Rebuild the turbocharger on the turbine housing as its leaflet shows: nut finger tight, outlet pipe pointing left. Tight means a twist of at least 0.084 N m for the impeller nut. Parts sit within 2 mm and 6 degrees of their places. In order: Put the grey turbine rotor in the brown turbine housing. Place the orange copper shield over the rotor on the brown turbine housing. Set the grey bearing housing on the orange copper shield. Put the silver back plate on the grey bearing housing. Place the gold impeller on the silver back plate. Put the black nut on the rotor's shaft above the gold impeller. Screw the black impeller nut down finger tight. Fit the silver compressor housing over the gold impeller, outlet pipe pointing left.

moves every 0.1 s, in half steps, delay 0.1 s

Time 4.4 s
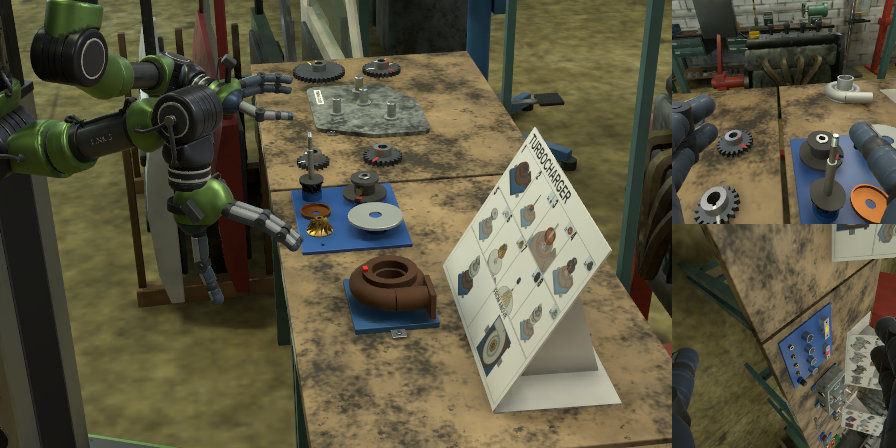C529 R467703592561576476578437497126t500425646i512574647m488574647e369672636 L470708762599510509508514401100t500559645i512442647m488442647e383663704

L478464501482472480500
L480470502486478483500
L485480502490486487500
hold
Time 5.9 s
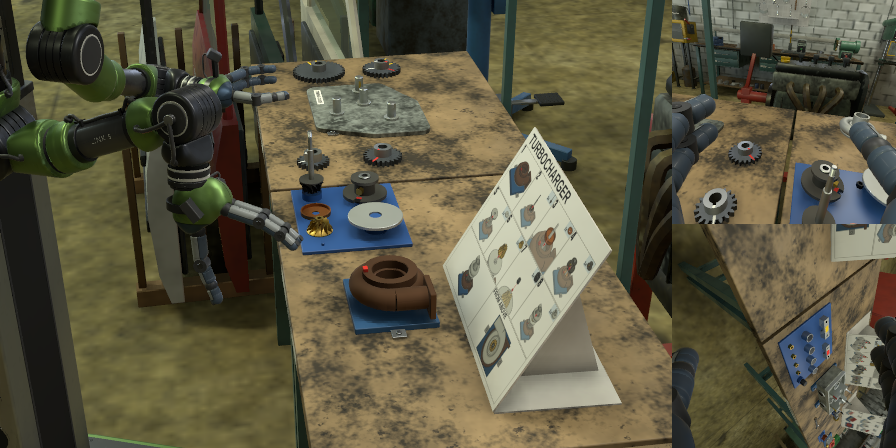C529 R467703592561576476578437497126t500425646i512574647m488574647e369672636 L466701762597500526526501403100t500559645i512442647m488442647e384658695

hold
B501499501
B506493507
B514482517
B524470527
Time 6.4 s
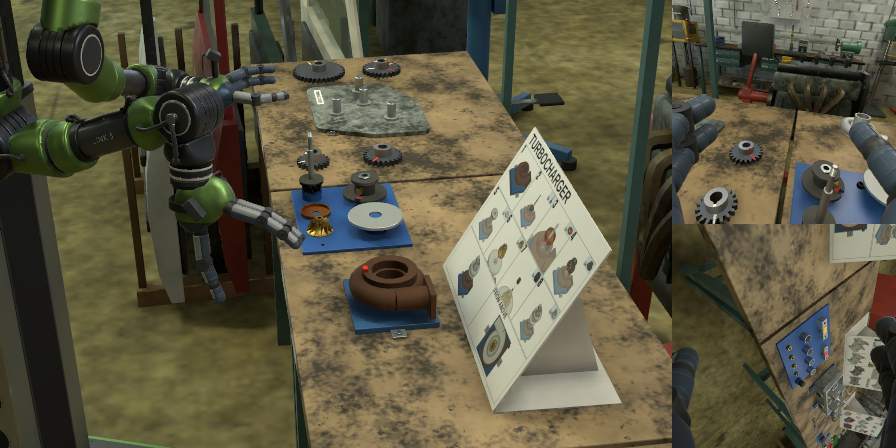C529 R469702593561576476577437498126t500425646i512574647m488574647e370672635 L466702762596499527527500404100t500559645i512442647m488442647e385658694

B532461535
B537455541
B539453543
B537456541
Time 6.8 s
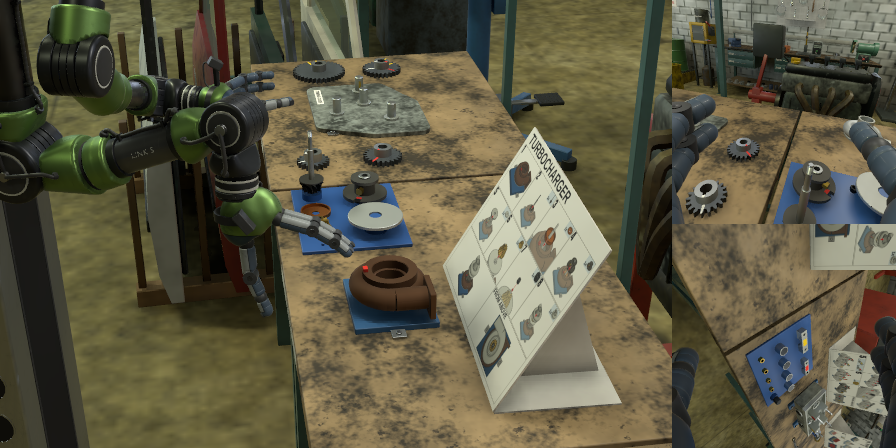C529 R489703583563576483577437506126t500425646i512574647m488574647e384672618 L468701752593499537537501407100t500559645i512442647m488442647e393658678

B531462535
B523471527
B514483517
hold
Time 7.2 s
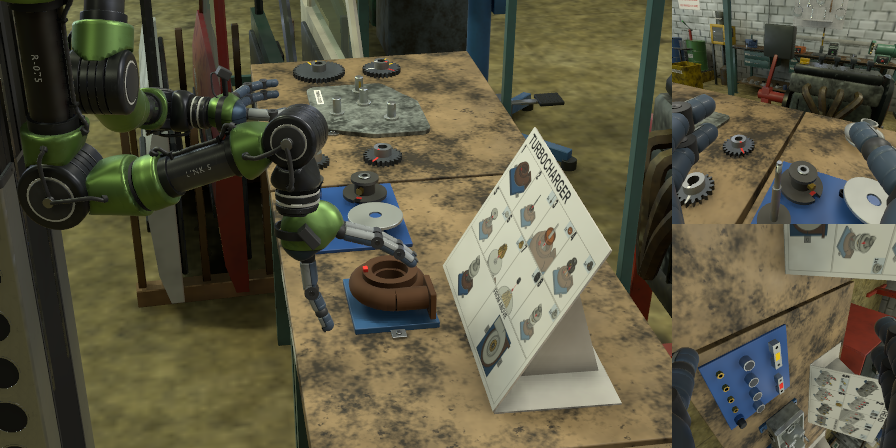C529 R508703578564576489577437513126t500425646i512574647m488574647e401672601 L471701743589500545545501411100t500559645i512442647m488442647e404658662

hold
hold
hold
hold
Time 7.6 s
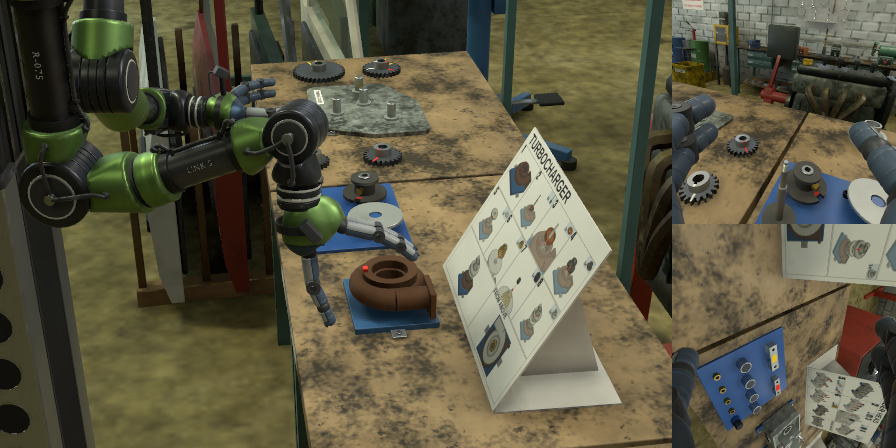C529 R507702580565576489576437514126t500425646i512574647m488574647e402672600 L470701745589499546546500411100t500559645i512442647m488442647e406658661

hold
R501502497
hold
hold
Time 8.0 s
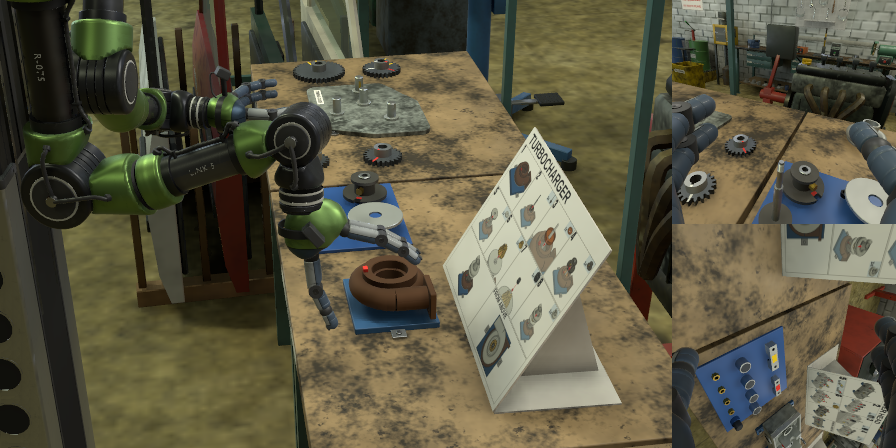C529 R508703578564576490576437514126t500425646i512574647m488574647e403672600 L471701744589500546546501411100t500559645i512442647m488442647e405658661

hold
hold
hold
hold
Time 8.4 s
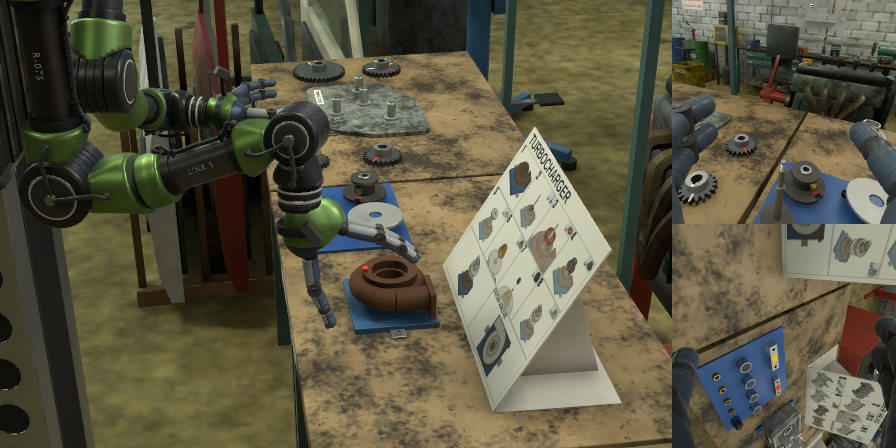C529 R508703579564576489576437514126t500425646i512574647m488574647e403672600 L470701744589499546546501411100t500559645i512442647m488442647e405658661

L499512498
L499528498
L498558497500502500500
L496586498
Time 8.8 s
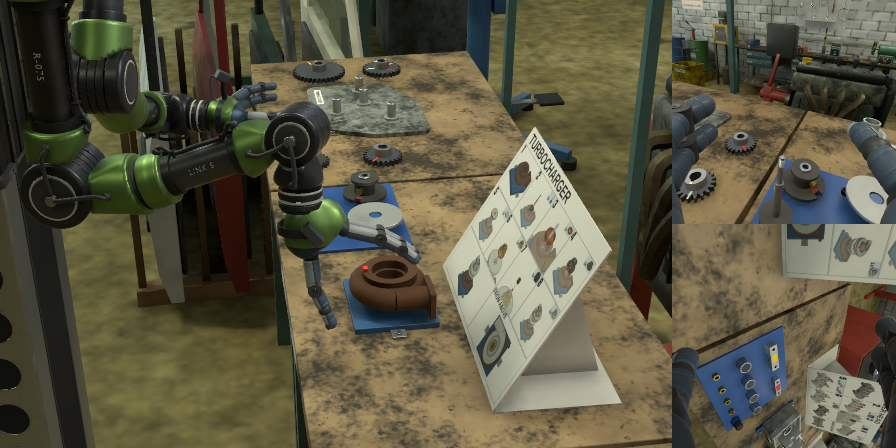C529 R508703579564576490576437514126t500425646i512574647m488574647e403672600 L470703744589500546546501411100t500559645i512442647m488442647e405658661

L496610498500504500500
L497620499
L499616498498504501500
L498602497
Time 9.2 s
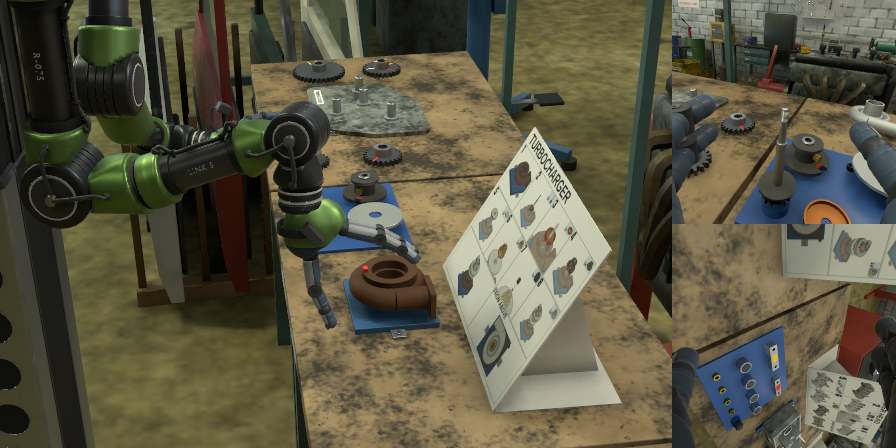C529 R508703579564576490576437514126t500425646i512574647m488574647e403672600 L470721743590499544544501410100t500559645i512442647m488442647e406663670

L496576498
L497552499499502503500
L497528499
hold
